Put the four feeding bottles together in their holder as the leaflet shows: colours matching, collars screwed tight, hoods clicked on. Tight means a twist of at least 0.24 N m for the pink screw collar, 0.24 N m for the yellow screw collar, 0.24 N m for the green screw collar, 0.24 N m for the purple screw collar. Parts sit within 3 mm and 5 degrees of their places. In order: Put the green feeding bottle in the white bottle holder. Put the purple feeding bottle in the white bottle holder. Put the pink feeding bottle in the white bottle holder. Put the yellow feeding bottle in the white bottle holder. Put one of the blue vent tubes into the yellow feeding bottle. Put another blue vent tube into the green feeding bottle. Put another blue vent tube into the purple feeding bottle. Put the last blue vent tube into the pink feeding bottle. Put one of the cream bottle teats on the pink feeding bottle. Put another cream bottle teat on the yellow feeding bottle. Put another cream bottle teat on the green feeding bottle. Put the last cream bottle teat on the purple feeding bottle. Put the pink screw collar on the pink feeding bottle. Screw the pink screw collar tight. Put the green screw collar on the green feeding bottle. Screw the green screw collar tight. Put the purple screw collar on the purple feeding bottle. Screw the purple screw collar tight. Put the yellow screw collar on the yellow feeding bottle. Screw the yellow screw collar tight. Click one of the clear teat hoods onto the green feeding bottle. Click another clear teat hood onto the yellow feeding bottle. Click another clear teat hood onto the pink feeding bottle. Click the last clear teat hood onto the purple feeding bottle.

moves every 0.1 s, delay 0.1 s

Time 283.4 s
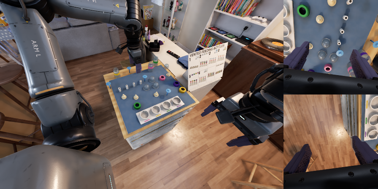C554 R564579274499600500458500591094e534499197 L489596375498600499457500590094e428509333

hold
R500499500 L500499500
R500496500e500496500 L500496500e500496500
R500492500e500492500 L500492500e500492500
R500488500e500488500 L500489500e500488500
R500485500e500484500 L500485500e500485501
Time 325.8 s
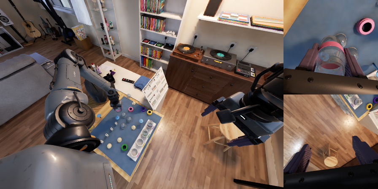C554 R569578274499600500458500591094e539498197 L449706353500600499600500504053e415569350

L524495451498500500500
L523497452497500500500
L523498453
L523499452498500500500
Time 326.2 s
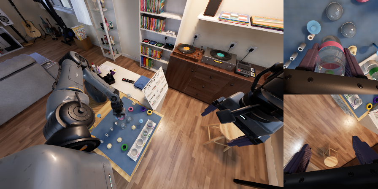C554 R569578274499600500458500591094e539498197 L460704332500600496600500504053e417572351

L523501451498500500500
L523502452498500500500e525525505
L523503451498500500500e530528504
L524504451498500500500e533531502
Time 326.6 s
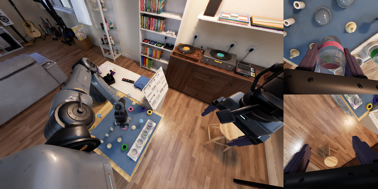C554 R569578274499600500458500591094e539498197 L472704308500600493600500504053e430585354

L522505450498500500500e536534498
L523508452498500500500
L523511454498500500500
L522512456
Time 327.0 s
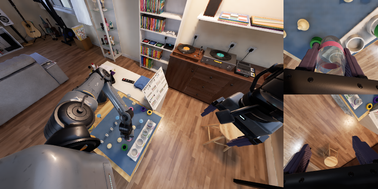C554 R569578274499600499458500591094e540498197 L482708286500600490600500504053e446602351

L519511459499500500500
L515510467
L511509476
L507509485e516512491
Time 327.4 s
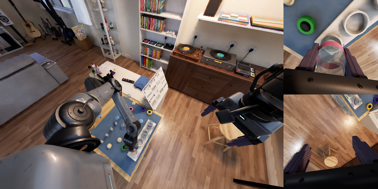C554 R569578274499600499458500591094e540498197 L489713271500599489600500504053e459614344

L505509491
L503508496
L501506498
hold
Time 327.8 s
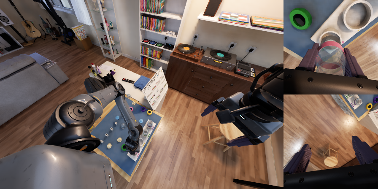C554 R569578274499600499458500591094e539498197 L491716269500599489600500504053e462617342

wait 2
L500501500
L499503500
L499505500
L500505501
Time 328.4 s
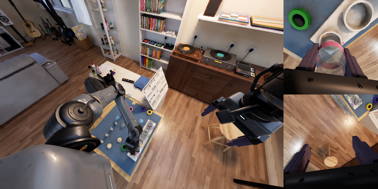C554 R569578274499600500458500591094e540498197 L490718269500599489600500504053e462617342

L500505501501500500500
L500504500503500500500
L500503499504500500500
L500504499506500500500
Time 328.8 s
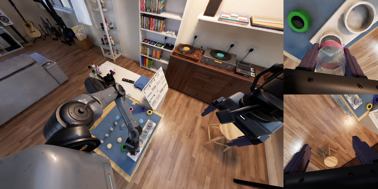C554 R569578274499600500458500591094e540498197 L491720269500600492600500504053e463619340

L499505499507500500500
L500505498506500500500
L500504498505500500500
L500504499
